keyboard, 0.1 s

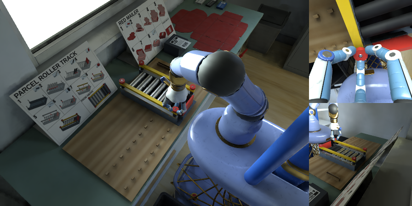R 95 780 571, 1 100 0, 99 -1 16, 22, tips 0 -18 146, 17 9 146, -17 10 146. Base. Camera 900, 0 79 61, 100 0 0

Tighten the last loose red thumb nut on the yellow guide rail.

> e12 x15 thumb 0 -2 0 index 0 1 0 middle -1 0 1
